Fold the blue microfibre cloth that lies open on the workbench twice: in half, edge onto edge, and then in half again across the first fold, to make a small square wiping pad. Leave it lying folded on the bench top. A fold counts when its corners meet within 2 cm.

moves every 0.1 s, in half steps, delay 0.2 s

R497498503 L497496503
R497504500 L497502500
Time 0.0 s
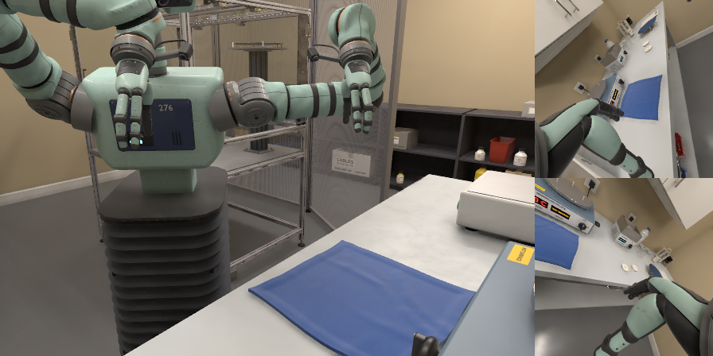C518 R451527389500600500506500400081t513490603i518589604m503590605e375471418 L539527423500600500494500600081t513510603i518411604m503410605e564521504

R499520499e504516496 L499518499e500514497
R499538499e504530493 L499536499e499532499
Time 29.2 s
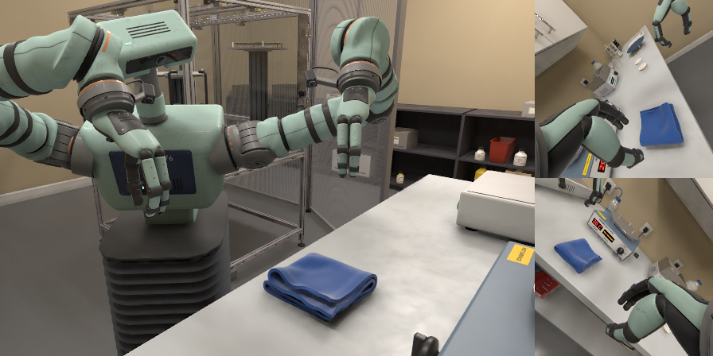C518 R462542358500600500570500428033t513516604i518562605m503562605e376512398 L527536379499600493519507598044t512488604i518433605m504432605e559522467

done
